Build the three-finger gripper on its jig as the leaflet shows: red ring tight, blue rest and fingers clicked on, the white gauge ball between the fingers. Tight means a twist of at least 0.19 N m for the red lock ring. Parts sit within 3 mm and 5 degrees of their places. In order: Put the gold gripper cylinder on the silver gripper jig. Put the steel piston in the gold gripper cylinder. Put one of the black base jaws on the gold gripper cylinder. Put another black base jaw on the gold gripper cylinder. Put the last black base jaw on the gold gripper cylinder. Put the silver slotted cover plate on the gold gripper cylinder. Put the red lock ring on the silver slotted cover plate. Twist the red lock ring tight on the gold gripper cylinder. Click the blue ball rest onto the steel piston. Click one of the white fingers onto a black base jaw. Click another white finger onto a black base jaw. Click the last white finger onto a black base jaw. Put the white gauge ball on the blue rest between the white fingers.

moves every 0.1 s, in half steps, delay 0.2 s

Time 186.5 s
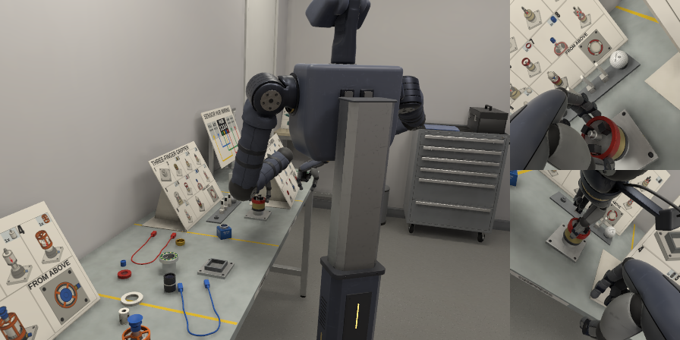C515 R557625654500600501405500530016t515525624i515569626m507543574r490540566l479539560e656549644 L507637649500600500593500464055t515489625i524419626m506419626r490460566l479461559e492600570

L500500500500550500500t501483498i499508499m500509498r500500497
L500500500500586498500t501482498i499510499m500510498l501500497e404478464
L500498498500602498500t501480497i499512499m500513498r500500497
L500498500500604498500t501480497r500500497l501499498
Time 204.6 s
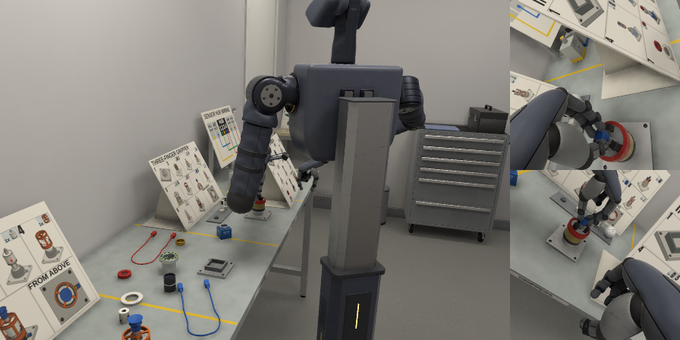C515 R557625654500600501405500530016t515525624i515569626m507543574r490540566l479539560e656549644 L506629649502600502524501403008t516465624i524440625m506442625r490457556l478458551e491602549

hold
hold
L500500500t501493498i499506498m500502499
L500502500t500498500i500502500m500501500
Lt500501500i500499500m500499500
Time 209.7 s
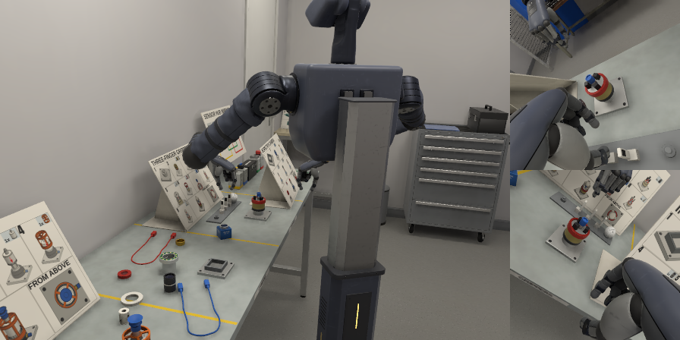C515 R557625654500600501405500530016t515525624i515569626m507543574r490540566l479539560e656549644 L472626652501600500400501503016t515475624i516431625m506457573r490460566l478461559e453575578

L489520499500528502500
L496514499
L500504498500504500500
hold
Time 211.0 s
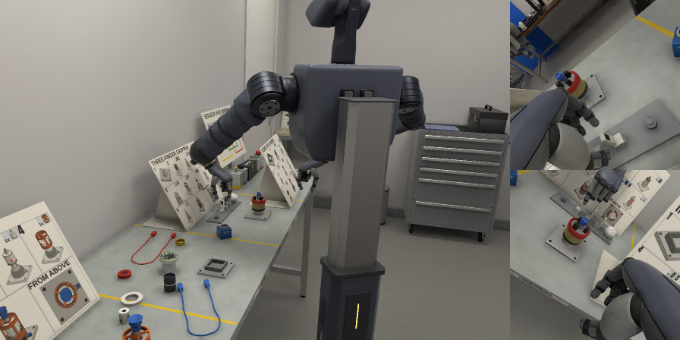C515 R557625654500600501405499530016t515525624i515569626m507543574r490540566l479539560e656549644 L468638652500600500404500528019t515477624i516429626m506457574r490460566l478461560e458574588

L500512500
L500504500
hold
hold
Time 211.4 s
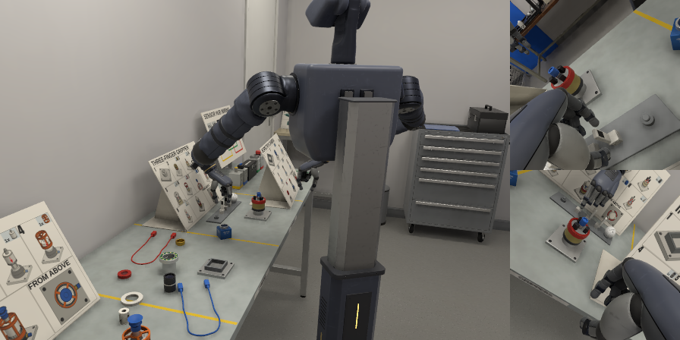C515 R557625654500600501405499530016t515525624i515569626m507543574r490540566l479539560e656549644 L468642652500600500404500528019t515477624i516429626m506457574r490460566l478461560e460574590

hold
hold
L502500500
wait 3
Lt500492501i500509500
Lt500488501i500513500
L500498500t500488500i500513500
Lt500496499i500506499
Lt501492497i502509497m500500498r500500498l501500498
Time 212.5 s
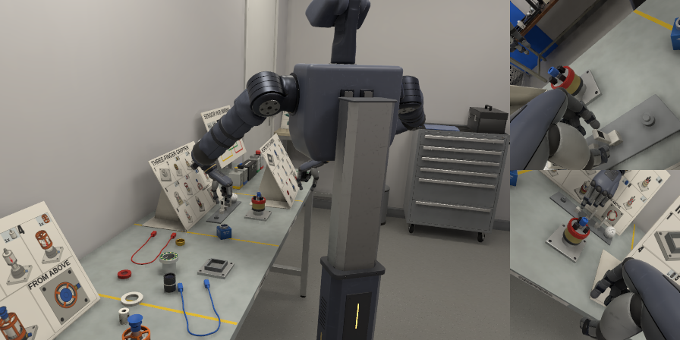C515 R557625654500600501405499530016t515525624i515569626m507543574r490540566l479539560e656549644 L469642652500600500404500528010t515471625i516436626m506457574r490460566l478461560e460574589

L500500500t501488496i502513495m500500497r500500497
L500498500t501487496i502511496l501500497
L500492500m500500497r500500497l501500497
L500486500m500500497r500500497
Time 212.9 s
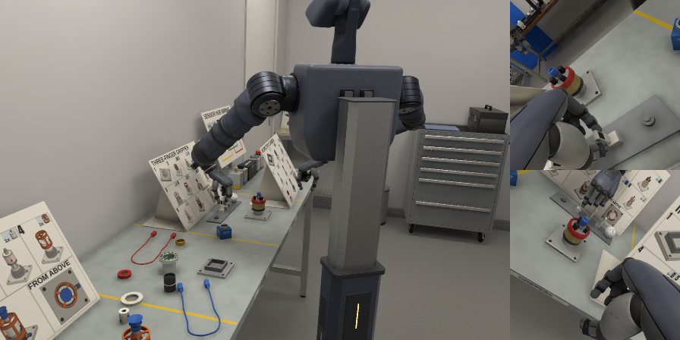C515 R557625654500600501405499530016t515525624i515569626m507543574r490540566l479539560e656549644 L469642652500600500404500528002t515466624i516442625m506456572r490460564l479461558e460574589

L500478500m500500497l500500498
L500472500m500500497r500500497l500500498
L500468498
L500474498t502489497m500500497r500499497l500499498
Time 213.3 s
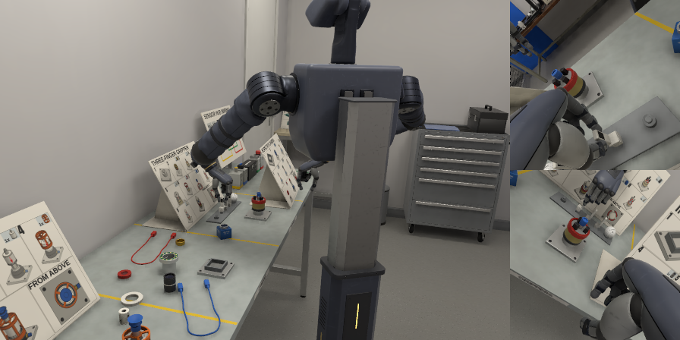C515 R557625654500600501405500530016t515525624i515569626m507543574r490540566l479539560e656549644 L469639652500600500404500528002t515466624i516442625m506456569r490460561l479461555e459574589

L500486500
Lm500500497r500499498l500499498
hold
hold
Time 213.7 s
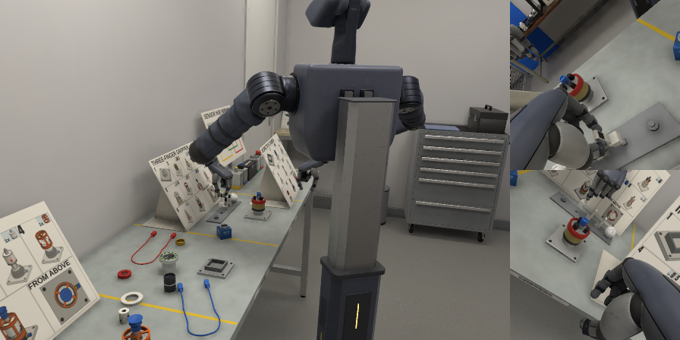C515 R557625654500600501405499530016t515525624i515569626m507543574r490540566l479539560e656549644 L469634652500600500404500528002t515466624i516442625m506456566r490459558l479460553e457573587

L506486499500486500500m500499498r499499499l500499499
L510472498500470500500
L516468496500454500500
L524468496500444500500r500498499
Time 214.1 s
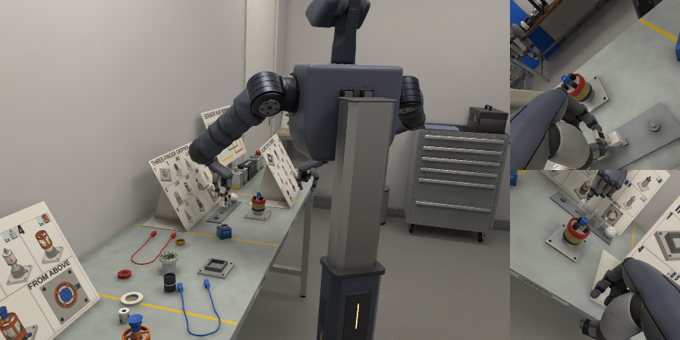C515 R557625654500600501405500530016t515525624i515569626m507543574r490540566l479539560e656549644 L469632652500600500402500521002t515466624i516442625m506455563r490459557l478459551e455574584

L530472495500438500500
L530476497500436500500
L531478498500434498500
L531480498500434498500
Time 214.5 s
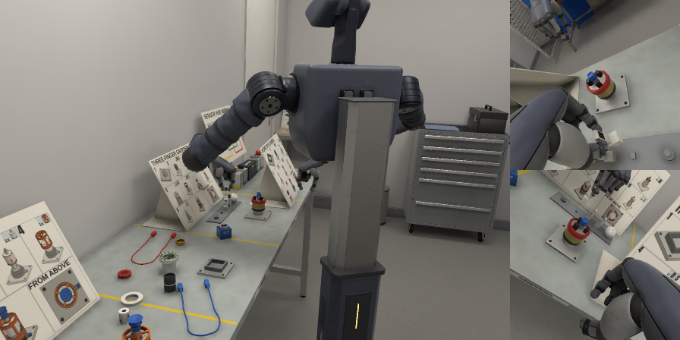C515 R557625654500600501405500530016t515525624i515569626m507543574r490540566l479539560e656549644 L474626652500600500401500485002t515466624i516442625m506455563r490457556l478458551e453577574

L530482497500434500500
L530482497500434500500
L531480498500434498500
L532482498500432498500
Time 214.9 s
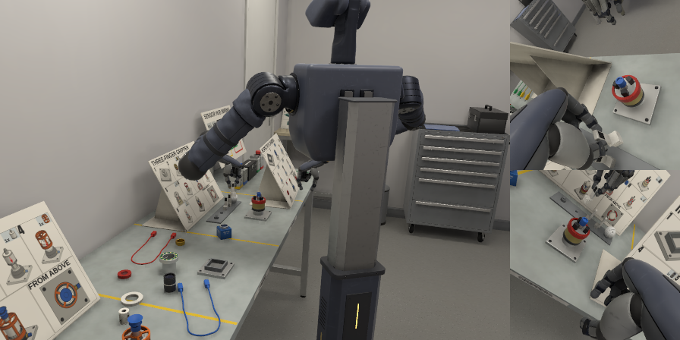C515 R557625654500600501405500530016t515525624i515569626m507543574r490540566l479539560e656549644 L480622651500600499420500440002t515466624i516442625m506455563r490457556l478458551e452581562

L534482497500432500500
L536484495500434500500
L536484495500434500500
L538486495500436500500e570546501
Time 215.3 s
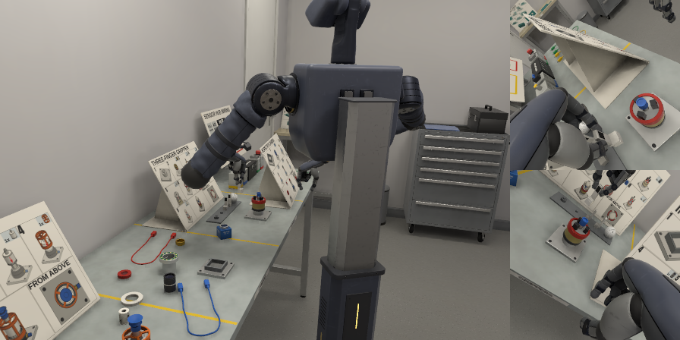C515 R557625654500600501405500530016t515525624i515569626m507543574r490540566l479539560e656549644 L487618650501600499459500409002t515466624i516442625m506455563r490457556l478458551e457586554

L537488493500444500500e574542506
L535492493500454500500
L532500494498464500500
L528502495498472500500
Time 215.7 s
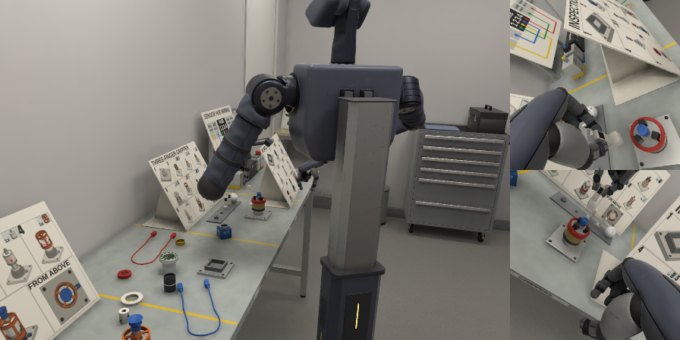C515 R557625654500600501405500530016t515525624i515569626m507543574r490540566l479539560e656549644 L495614649502600501504501400002t515466624i516442625m506455563r490457556l478458551e470595553

L516502496500484500500
hold
hold
hold
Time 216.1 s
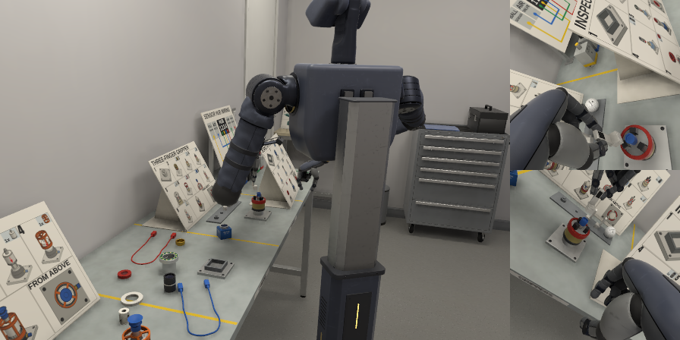C515 R557625654500600501405499530016t515525624i515569626m507543574r490540566l479539560e656549644 L500614648502600501525500403002t515466624i516442625m506455563r490457556l478458551e480599555

hold
L502514500
L500528498
L499530496
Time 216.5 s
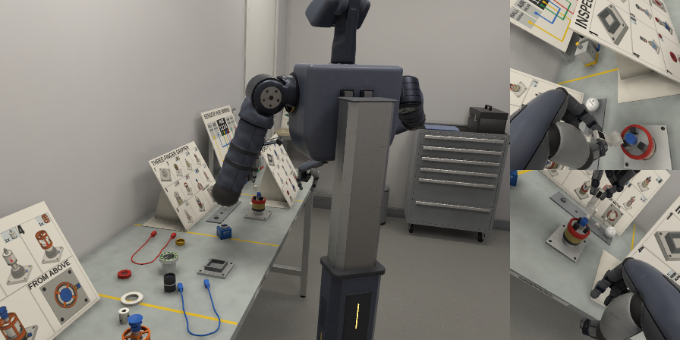C515 R557625654500600501405499530016t515525624i515569626m507543574r490540566l479539560e656549644 L500615648502600501525501403002t515466624i516442625m506455563r490457556l478458551e480599554

L500524498
L500518500
L500514500
L500508500
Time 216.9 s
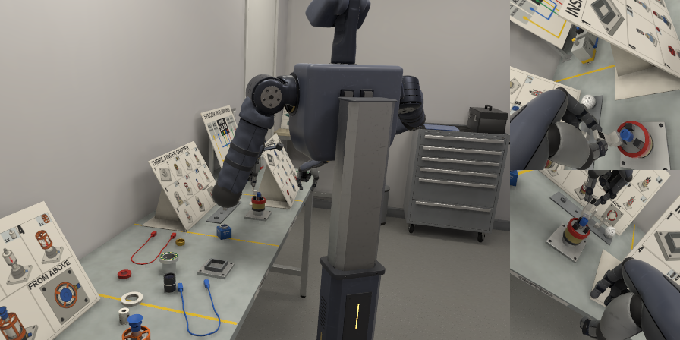C515 R557625654500600501405499530016t515525624i515569626m507543574r490540566l479539560e656549644 L500620648502600501525500403002t515466624i516442625m506455563r490457556l478458551e480599552

hold
hold
L500506500
L500514500
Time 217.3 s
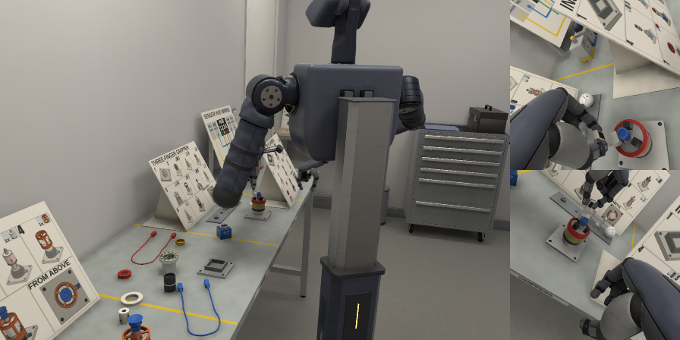C515 R557625654500600501405499530016t515525624i515569626m507543574r490540566l479539560e656549644 L500622648502600501525500403002t515466624i516442625m506455563r490457556l478458551e480599551

L500516500
L500512500
hold
hold
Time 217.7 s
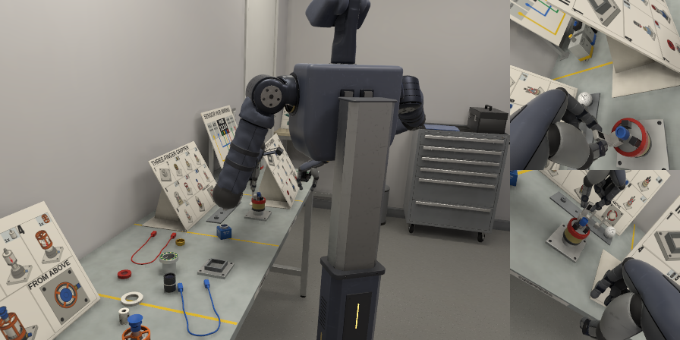C515 R557625654500600501405499530016t515525624i515569626m507543574r490540566l479539560e656549644 L500624648502600501525501403002t515466624i516442625m506455563r490457556l478458551e481599550

L500498500
L500494500
L500492500t503488497
hold
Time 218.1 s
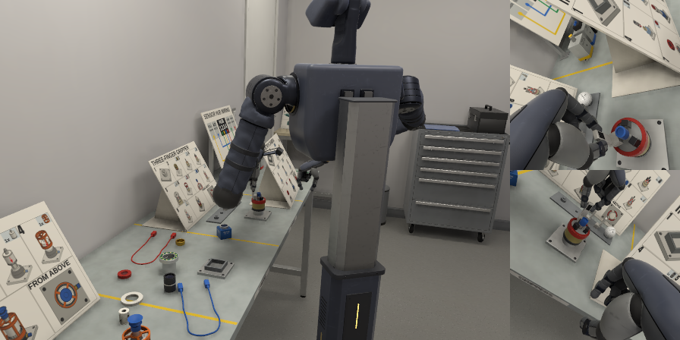C515 R557625654500600501405499530016t515525624i515569626m507543574r490540566l479539560e656549644 L500624648502600501525500403002t515466624i516442625m506455563r490457556l478458551e481599550

hold
hold
L500498500t501494498i501505498
L500500500t499500500i500501500
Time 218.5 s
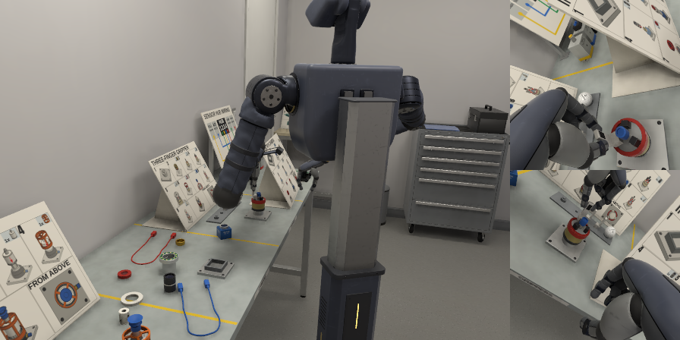C515 R557625654500600501405499530016t515525624i515569626m507543574r490540566l479539560e656549644 L500624648502600501525500403002t516466625i516442625m506455563r490457556l478458551e481599550

Lt500502500i500499500
Lt500503500i500498500
L500498500t500504500i499497500
L500496500t500505500i499495500m500500502r500501502l500501501
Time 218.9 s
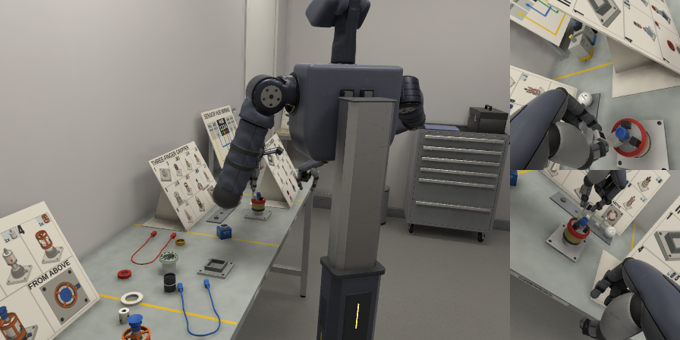C515 R557625654500600501405499530016t515525624i515569626m507543574r490540566l479539560e656549644 L500624648502600501525501403005t516468625i516440626m506455563r490457556l478458551e481599550

L500490500t499503500m500503504r500502505l501503503
L500484500i499497500m500500506r500501504l501502505
L500478500m500502506r500502506
L500472500m500500507r500501505l500500502
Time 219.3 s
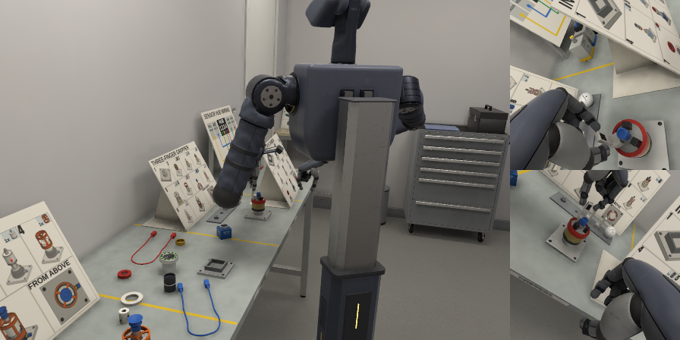C515 R557625654500600501405499530016t515525624i515569626m507543574r490540566l479539560e656549644 L500622648502600501525501403011t516472625i516436626m506457565r490458559l478461553e481599551

L500476500m500500505l500500502
L496486501500504500500m500499504r500500502
L470500514499514502500r500500502
L439514530499526502500l501500502
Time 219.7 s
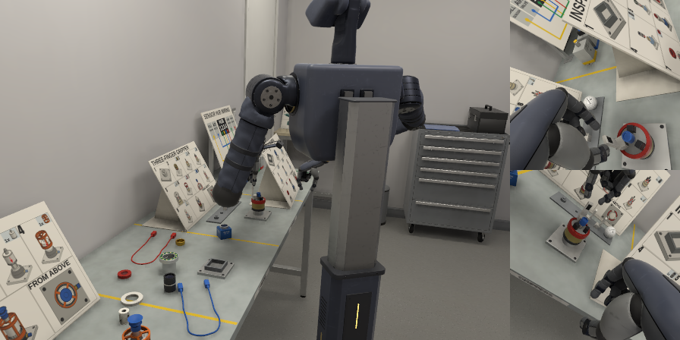C515 R557625654500600501405499530016t515525624i515569626m507543574r490540566l479539560e656549644 L500617648502600501524501403011t515472625i515434626m506457573r490459565l478461557e480599553

L416530544498542500500
L407542550500554500500
L411538547502550500500l500500501
L425532540502538500500
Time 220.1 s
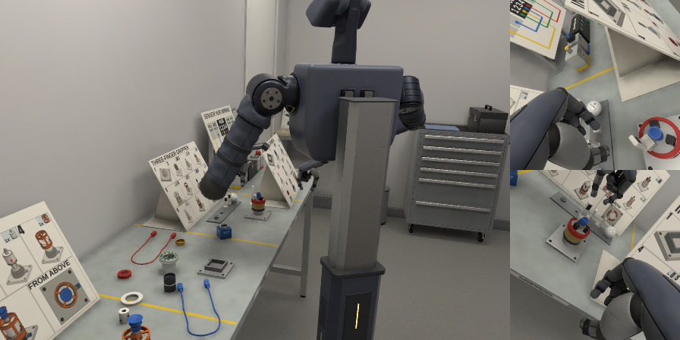C515 R557625654500600501405499530016t515525624i515569626m507543574r490540566l479539560e656549644 L485623656500600499495499400012t515472625i515435626m507457574r490460566l479461559e465591557

L449530527502526500500
L469530514500518502500
L485520506
L494508501
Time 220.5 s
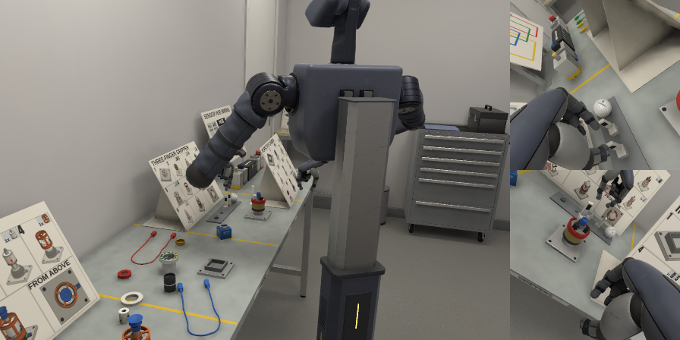C515 R557625654500600501405500530016t515525624i515569626m507543574r490540566l479539560e656549644 L473629663500600500475500403012t515472625i515435626m507457574r490460566l479461559e458586561

L498500500502500500500
hold
hold
L501522498t500501500i500499500
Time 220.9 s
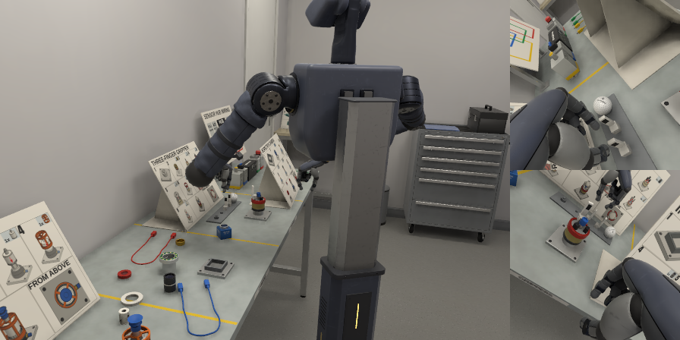C515 R557625654500600501405500530016t515525624i515569626m507543574r490540566l479539560e656549644 L472631663500600500472500404012t515472625i515435626m507457574r490460566l479461559e458586562

L500540498500502500500
L500544498
L500534500
L502528500
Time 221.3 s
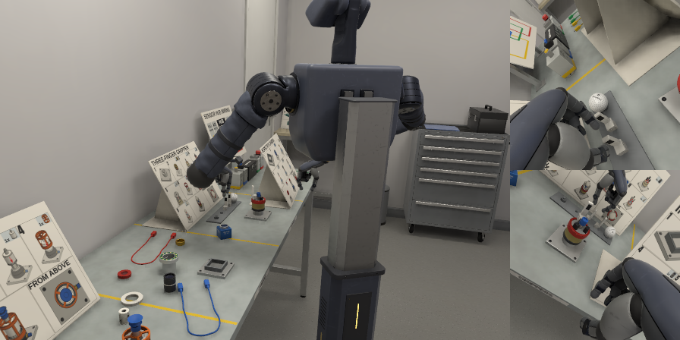C515 R557625654500600501405499530016t515525624i515569626m507543574r490540566l479539560e656549644 L471636663500600500471500404013t515473625i515434626m506457574r490460566l479461559e459586561

L502522500
L500514500
hold
hold
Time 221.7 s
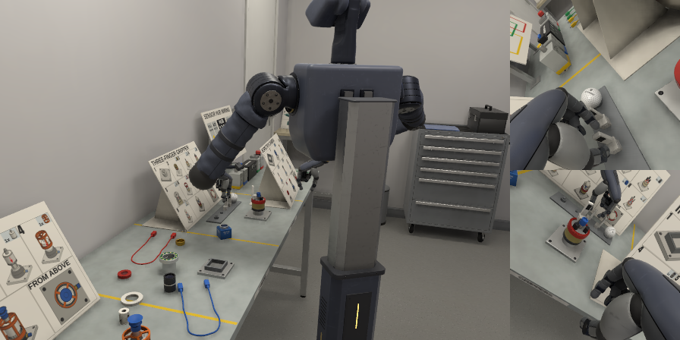C515 R557625654500600501405499530016t515525624i515569626m507543574r490540566l479539560e656549644 L472642663500600500471500404013t515473625i515434626m506456574r490460566l479461559e461588561

hold
Lt500494500i500506500
hold
Lt500494500i501506500
Lt500494500i501506500
